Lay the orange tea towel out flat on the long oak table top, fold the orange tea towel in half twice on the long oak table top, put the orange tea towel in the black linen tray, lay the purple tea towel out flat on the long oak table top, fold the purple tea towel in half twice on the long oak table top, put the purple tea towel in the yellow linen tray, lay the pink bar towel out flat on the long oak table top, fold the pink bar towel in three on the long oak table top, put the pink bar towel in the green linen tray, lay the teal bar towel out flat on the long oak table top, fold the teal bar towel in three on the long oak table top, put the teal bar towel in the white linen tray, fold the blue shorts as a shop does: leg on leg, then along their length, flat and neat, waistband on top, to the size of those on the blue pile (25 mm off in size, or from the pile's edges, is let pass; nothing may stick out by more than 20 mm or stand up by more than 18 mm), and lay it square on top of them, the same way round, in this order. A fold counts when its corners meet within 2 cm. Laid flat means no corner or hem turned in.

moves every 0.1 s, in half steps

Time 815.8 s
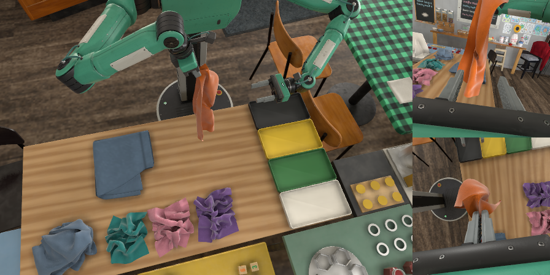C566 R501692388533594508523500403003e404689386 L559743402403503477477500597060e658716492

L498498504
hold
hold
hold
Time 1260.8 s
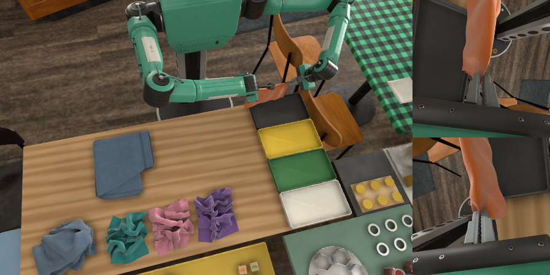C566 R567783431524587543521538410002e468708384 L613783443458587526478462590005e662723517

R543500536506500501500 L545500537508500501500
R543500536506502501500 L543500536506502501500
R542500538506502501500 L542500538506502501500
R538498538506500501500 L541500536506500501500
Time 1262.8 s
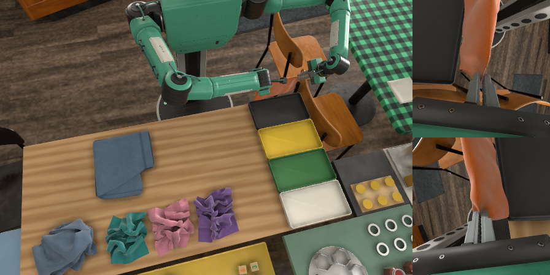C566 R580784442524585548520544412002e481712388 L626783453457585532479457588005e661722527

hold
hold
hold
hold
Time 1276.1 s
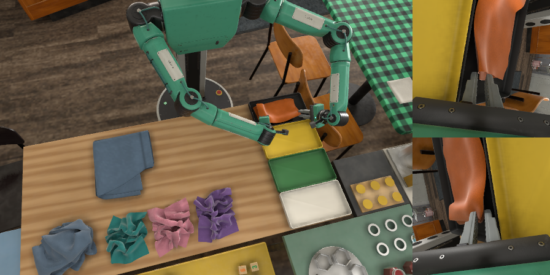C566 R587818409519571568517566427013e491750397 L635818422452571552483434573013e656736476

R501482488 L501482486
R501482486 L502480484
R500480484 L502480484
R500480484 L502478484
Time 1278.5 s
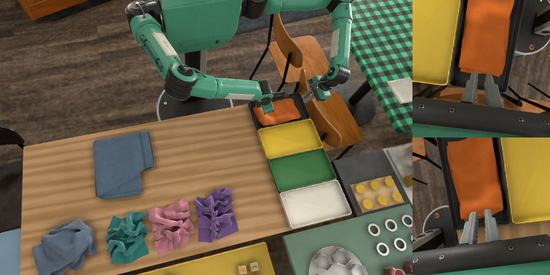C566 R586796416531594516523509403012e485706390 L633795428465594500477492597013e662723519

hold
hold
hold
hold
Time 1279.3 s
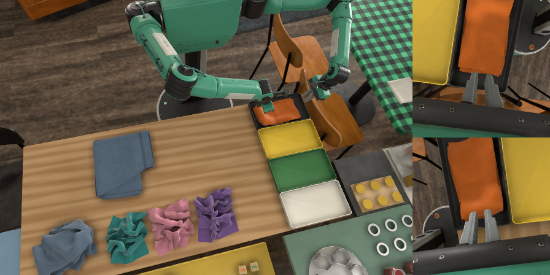C566 R586796416531594516523509403012e485706391 L633795429465594500477491597013e662723519

hold
hold
R473492485495490506531 L485490484497510492531
R449486467491480513500 L473486469496518483500
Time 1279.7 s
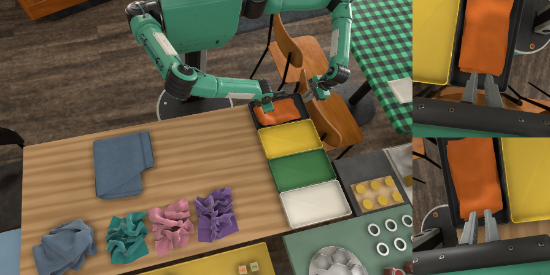C566 R584795415529595515525508404014e484705390 L632794428467594500480493598019e662723518

R440486456488476515500 L464484460496522480500
R442488456486476515500 L464484460496524480500
R446486456486478515500 L466482462496524481500
R446482456486476517500 L468482463494524481500
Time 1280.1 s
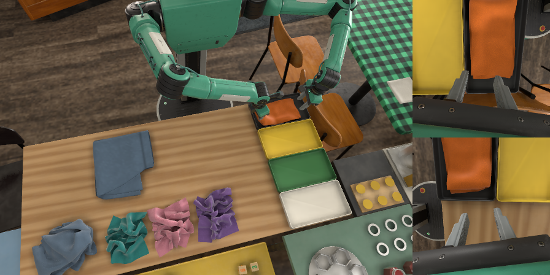C566 R572793405516598510541502409043e479701388 L625791419481598502496497600044e662723506

R444484458486476517500e486476501 L468484463494524479500e496492437
R444484458486476517500e486474501 L466484462496524480500
R444484458488476515500e484478500 L466482462496524480500
R444482456488478515500e484480500 L468484463496524480500
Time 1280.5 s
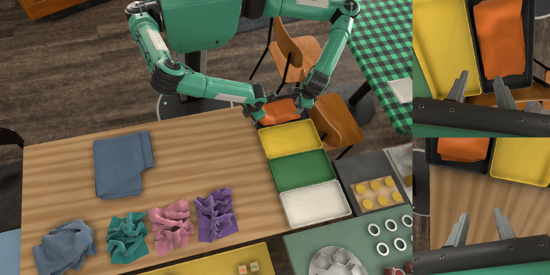C566 R561789396503600502557500418043e474695388 L618788410496600500514500599044e661721493

R446482458486478517500 L468482461496524481500
R444480456486476515500 L464482458496524481500
R439490450489472511500 L451492451493528485500
R433500441491466505500 L436500439493532491500
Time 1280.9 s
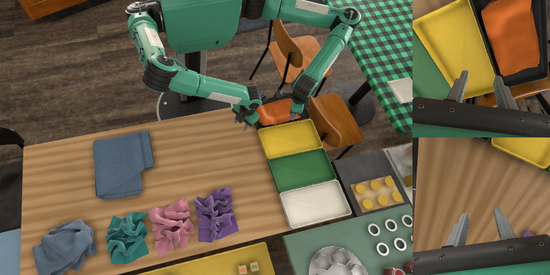C566 R549786386493600493571500430043e468690388 L610786401509600496533501594044e658721479

R430506437494464501500 L430502435494536495500
R428506437494464501500 L432502437494536495500
R432504439492464501500e441500488 L434502439494536495500
R438502440492464501500e444498493 L434504439494536495500
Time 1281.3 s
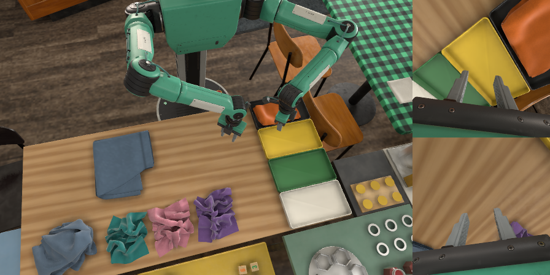C566 R534788372495599486588497452043e454690385 L596787387511599490557502582044e651721462

R438502440492464501500 L432504439492536495500
R435502441494464501500 L430502439492536495500
R435502441494466503500 L428500439494536495500e454498433
R438504440492466501500 L428500437494536495500e448498433
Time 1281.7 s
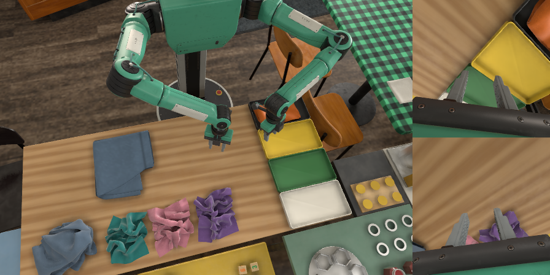C566 R521789359498598480597497477043e440691384 L581788373510598483577503564044e642722447

R438502440492464501500 L430500437494536495500e448500439
R438502440492464501500 L430500439492536497500
R438502440492464501500 L429502441492536497500
R437504442494464501500 L430504439494536495500
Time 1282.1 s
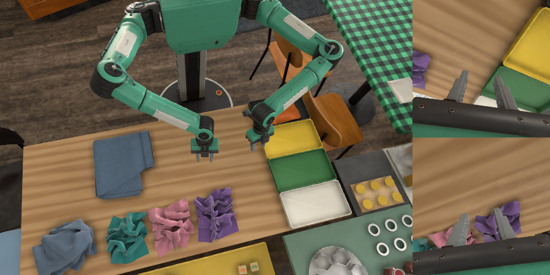C566 R508790345504597475600497504043e426693384 L566789360508597476591503541044e630722435

R437502442494464503500e449514505 L432502439494536495500
R439504444492464501500e449520505 L431502441492536495500
R439502444492464501500e437542506 L433502443492536495500
R441504448492468501500e443548504 L437504448494532495500
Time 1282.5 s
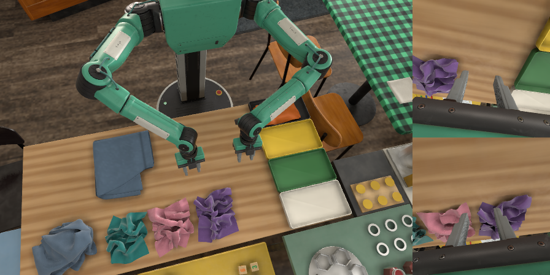C566 R494791333510596472595499531043e413698386 L551790346504596471599500515044e617723424

R461502466496480502500 L459502468496520498500
L487498491
hold
R506496505 L506498505498500502500
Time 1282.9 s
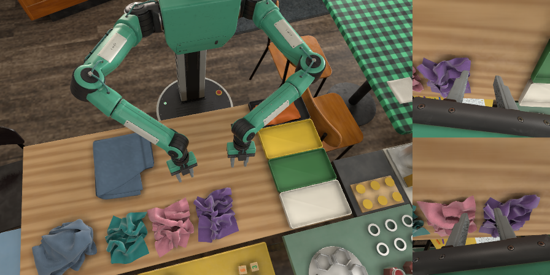C566 R489791328512595472592500539043e409701386 L546790342503595469600499506044e613723422

L502498502
hold
hold
hold
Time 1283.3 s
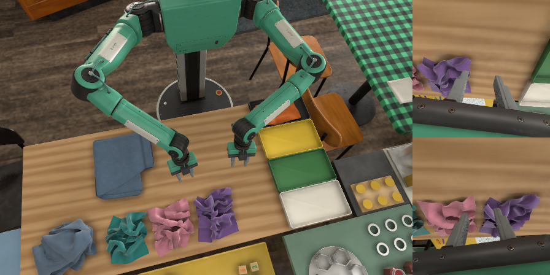C566 R489791328512595472592500539043e409701386 L546790342502595469600500506044e613723422

R504498502 L504498502
L504498500
hold
R502498502
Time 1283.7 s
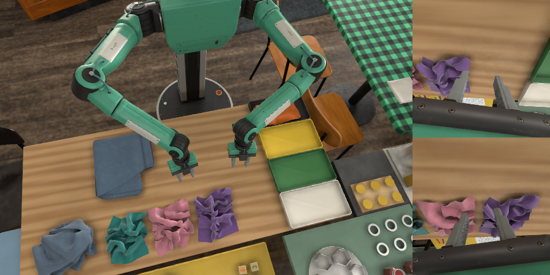C566 R490791328512595472592500539043e409701386 L547790341502595469600500506044e613723422

hold
hold
L486526477506498501500
L471552451510494501500
L460566438512492501500
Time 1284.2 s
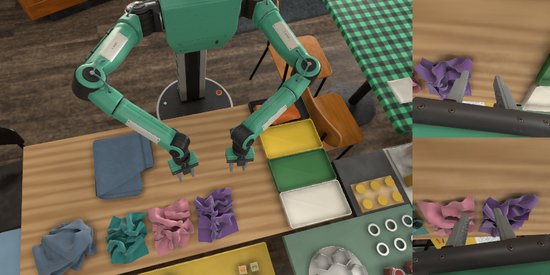C566 R490791328512595471592501539043e409701386 L544796336502596473600500508044e606727418

L460564438512492501500
L462562440512492501500
L465558446510492501500
L477548466
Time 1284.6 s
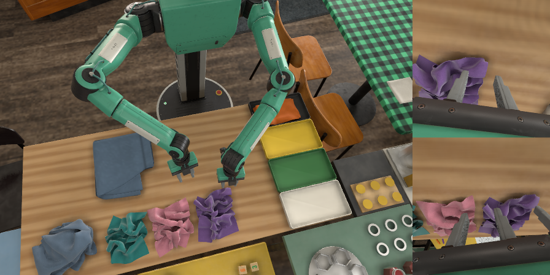C566 R490791328512595472592500539043e409701386 L535810323503598482599500514044e582736411

L490534483500498500500
L499526492
L501526494
L498524498
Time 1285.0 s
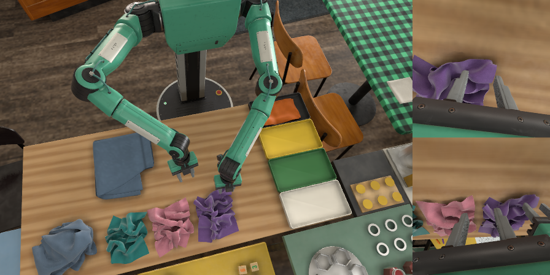C566 R490791328512595472592500539043e409701386 L534817320503598483599500515044e573741411

L498520500
L500520502
L502518504
L502518504
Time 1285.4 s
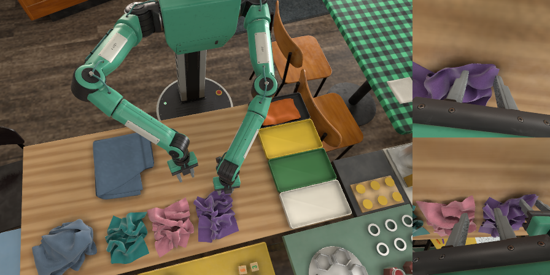C566 R490791328512595472592500539043e409701386 L533822319503598483599500515044e570744411

L502516504
L502510504
hold
hold
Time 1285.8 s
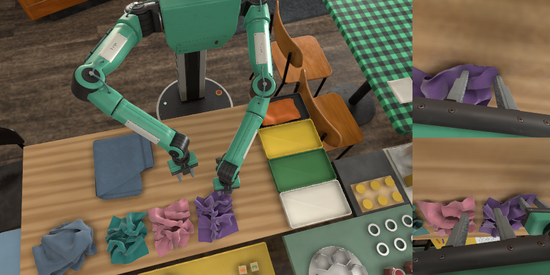C566 R490791328512595471592500539043e409701386 L533824319503598482599500515044e569745411

hold
L504500504500500500497
hold
L502502504500500500497
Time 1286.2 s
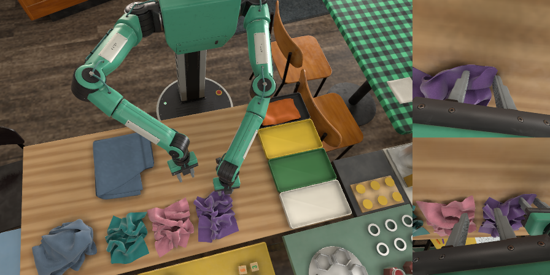C566 R490791328512595472592500539043e409701386 L533824319503598482599499515038e569745411

hold
L499500506500500502497
hold
L502502504500500500497
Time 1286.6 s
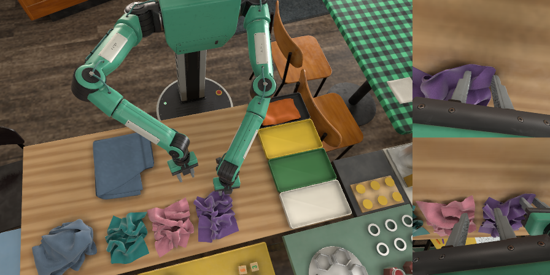C566 R490791328512595472592500539043e409701386 L533824319503598482599500515032e569745411

hold
L502500504500500500497
hold
L500502504500500502497
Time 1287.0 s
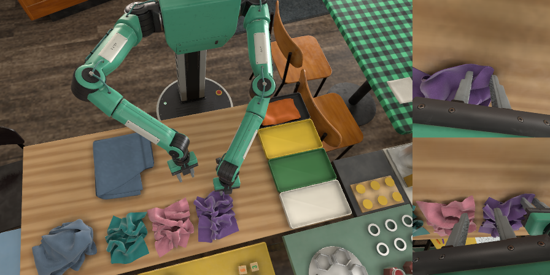C566 R490791328512595472592500539043e409701386 L533824319503598483599499515027e569745411

hold
L499500506500500500497
hold
L500502504500502502497
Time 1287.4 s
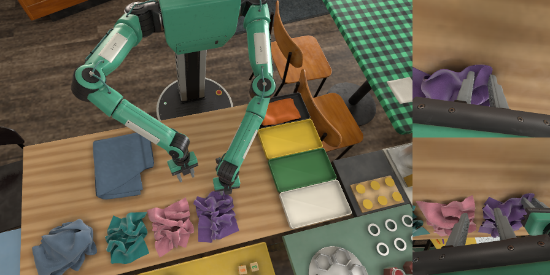C566 R490791328512595472592500539043e409701386 L533824319504598483599499515022e569745411

hold
L502502504500500500497
hold
L500502504500500500497
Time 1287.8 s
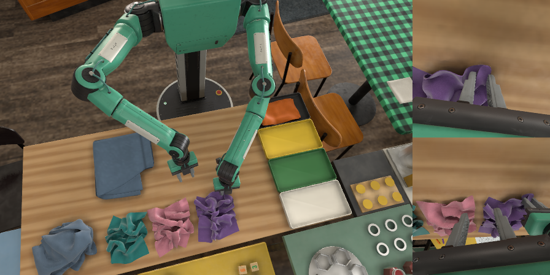C566 R490791328512595471592500539043e409701386 L533824319504598483599499515017e568745411

hold
L499502506500500502497
hold
L499502506500500502497
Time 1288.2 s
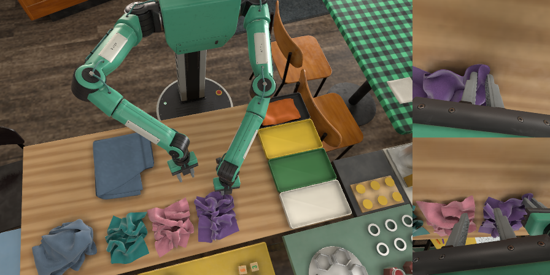C566 R490791328512595472592500539043e409701386 L533824319503598483599500515014e569745411

hold
L502502504500500500500
hold
hold
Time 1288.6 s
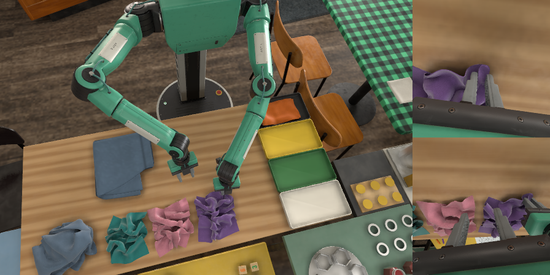C566 R490791328512595472592500539043e409701386 L533824319503598482599499515014e569745411

L501502506500500500495
hold
L502502504500500502497
hold
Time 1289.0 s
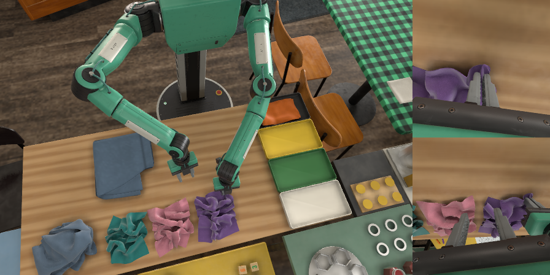C566 R490791328512595472592500539043e409701386 L533824319503598482599500514005e569745411

L502502504500500500497
hold
hold
L503482508
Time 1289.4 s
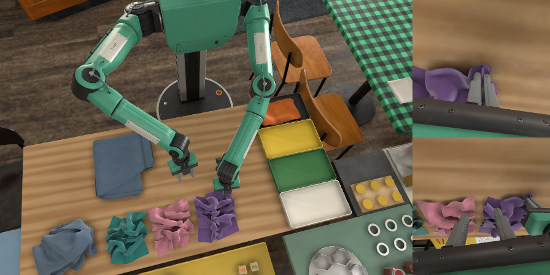C566 R490791328512595472592500539043e409701386 L533824319503598482599499514003e569745411

L503462514
L505450515500500500504
L503448514
L503448514
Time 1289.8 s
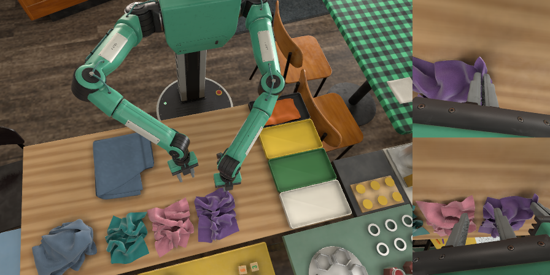C566 R490791328512595472592500539043e409701386 L533814322503598482599499514003e576740411

L503448514
L503450514
L503454512
L503472508
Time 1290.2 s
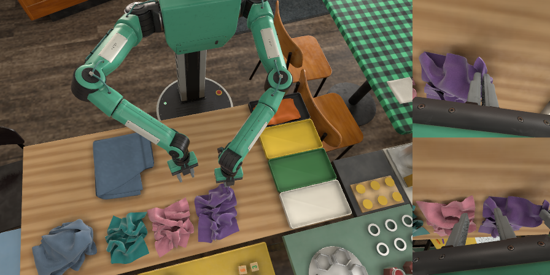C566 R490791328512595472592500539043e409701386 L534804324503598482599499514003e582734411

L502488504
hold
hold
hold
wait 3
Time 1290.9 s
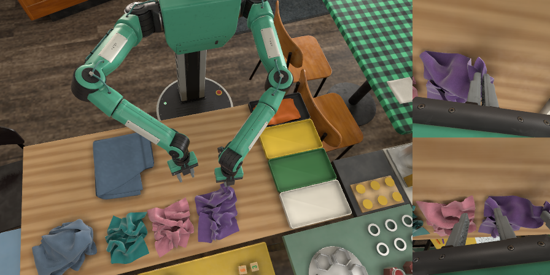C566 R490791328512595472592500539043e409701386 L534804324503598483599499514003e582733411

R495496514507510495500 L503482510500498502500
R490496523515520489500 L506464517502498502500
R487496529519526488500 L508456521502498500500
R487496529521526486500 L506458521502498500500
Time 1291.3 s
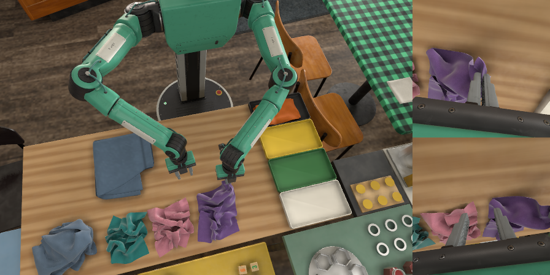C566 R488791331514597479596492527043e405702387 L535798326503599483599500516003e586730411

R487496527521524486500 L506460519504496500500
R487496525519524488500 L506460519
R489494525519526488500 L506460519502498500500
R491494525519526488500 L508462519502498502500
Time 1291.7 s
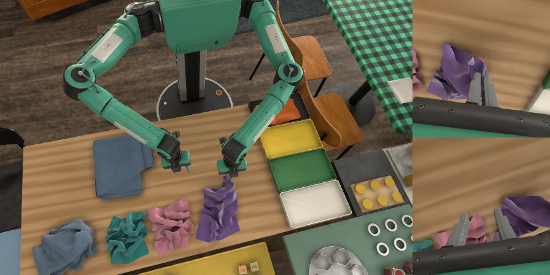C566 R485791336521597490598479506043e399704389 L536790330503599485598500517003e590725412

R491494525519524488500 L508460519504496502500
R489494525519524486500 L508460519
R489494525519526486500 L506462519502498500500
R489494527521526488500 L506462517502498500500
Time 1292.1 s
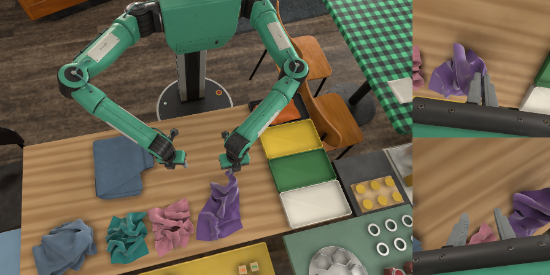C566 R483790341530595499594470484043e393707392 L537782333502599487598500520003e594721413

R491492527521524488500e481508510 L508460519504498500500
R491492525519524486500 L510460521504496500500
R491492525519526488500 L508460521
R491494527519526488500 L506458521502498500500
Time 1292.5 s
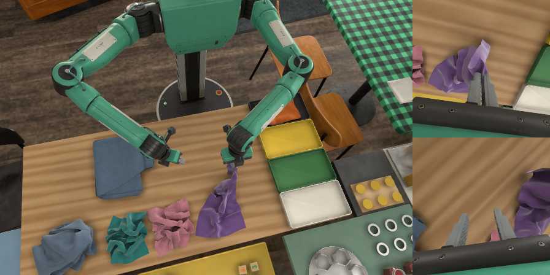C566 R481789346539592507586466462043e387709395 L539774337503599489598500522003e597717414

R491494527519524486500 L506460521504498500500
R492494523517522488500 L506464517
R497496514511514493500 L505478511502498500500
L503492506
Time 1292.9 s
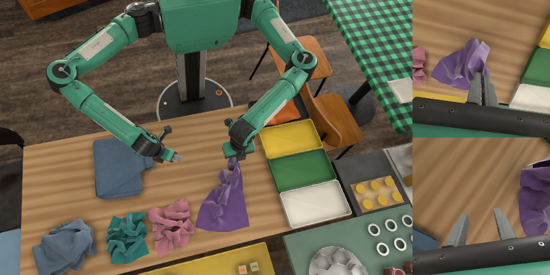C566 R479788351548587510576465445043e382711399 L539767340503600491597499523003e599713415

R502498504502500500500
hold
hold
hold
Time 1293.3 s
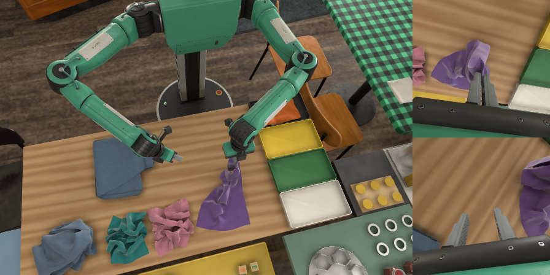C566 R479788351548587511576465445043e382711399 L540767340503600492597499523003e599713415

hold
hold
hold
hold
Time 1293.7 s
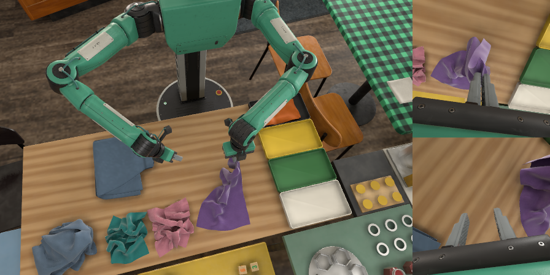C566 R479788351548587511576465445043e382711399 L539767340503600492597499523003e599713415

R502492502e506494497 L502492504e496498498
R502482502e506482497 L502480504e496486498
R502466502e504472496 L502466502e496472498
R502454504e504462496 L502454502e496462498
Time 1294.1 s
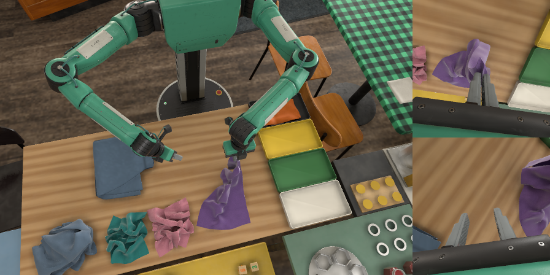C566 R479784351548587511576465445043e382708399 L540763340503600492597499523003e599710415

R502446504e504454498 L500446504e496454498
R502444504e504454498 L502444504e496454498
R502450502e504456496 L502450502e496456498
R502454502e504458496 L502454502e496458498
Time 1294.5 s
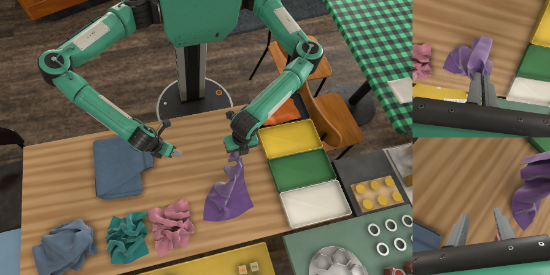C566 R479773351548587511576465445043e381697399 L540752340503600492597499523003e599700415

R502454502e504458496 L500454502e496458498
R502454502e504456496 L502452502e496458498
R502452502e504456496 L502452504e496458498
R502452504e504456496 L502452504e496456498
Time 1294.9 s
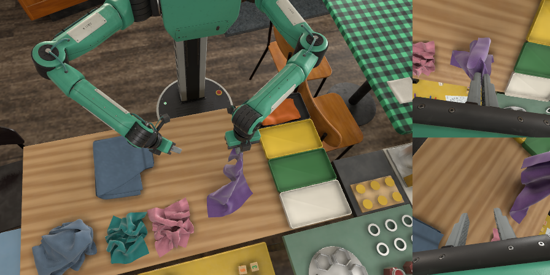C566 R479763351548587511576465445043e381688399 L539743340503600492597499523003e599690415

R502456504e504458496 L502456504e496458498
R502466502e507462495 L502466502e496466498
R502482502e507478495 L502482502e494482497
L502494502
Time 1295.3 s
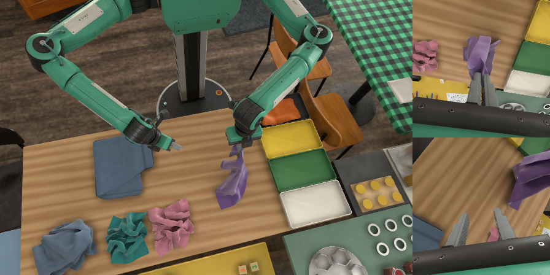C566 R479757351548587511576465445043e382680399 L539736340502600491597500523003e599682415

hold
hold
hold
hold
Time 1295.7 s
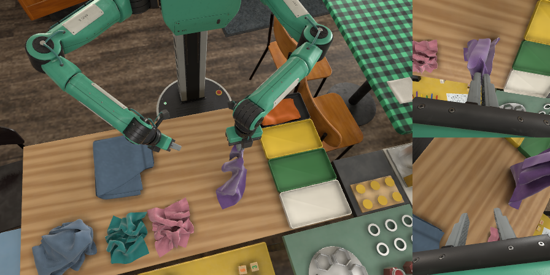C566 R479757351548587511576465445043e382680399 L539736340503600492597499523003e599682415

hold
hold
hold
hold
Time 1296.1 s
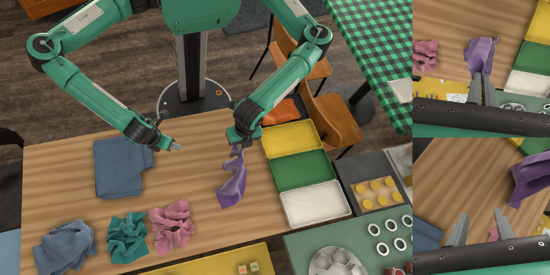C566 R479757351548587511576465445043e382680399 L539736340503600492597499523003e599682415

hold
hold
hold
hold
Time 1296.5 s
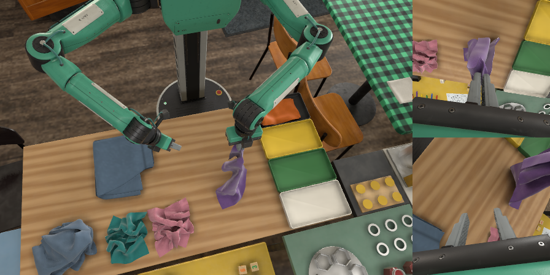C566 R479757351548587511576465445043e382680399 L539736340503600492597499523003e599682415

hold
hold
hold
hold
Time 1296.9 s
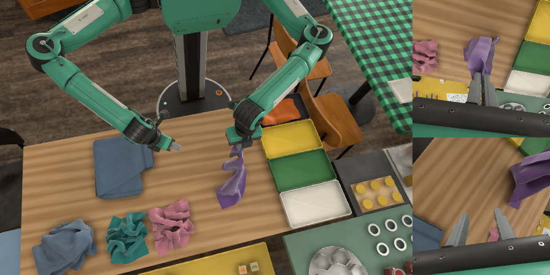C566 R479757351548587511576465445043e382680399 L539736340503600492597499523003e599682415

hold
hold
hold
R503504514509504491500 L502480520
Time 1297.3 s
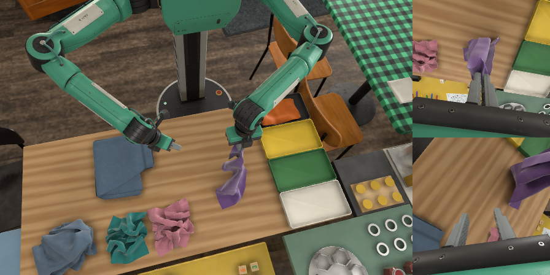C566 R479757351548587511576465445043e382680399 L539736340503600492597499523003e599682415

R506510525518508484500 L502460538
R505512529520508480500 L503450547502500502500
R507510529520508480500 L503452547
R507512527522508480500 L503456547
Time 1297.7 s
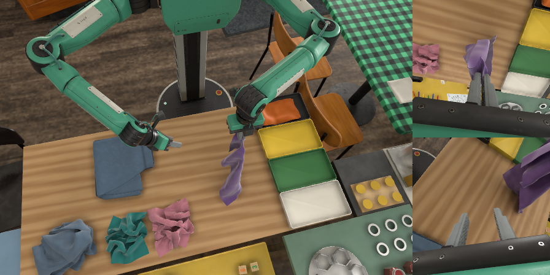C566 R480759356560577520568464436043e378686401 L540727348502600492597500523003e605678418

R508512525522508480500 L503454547502500500500
R508514525520510480500 L502454544504500500500
R507514527520510482500 L500452542
R505512527522508482500 L502452544
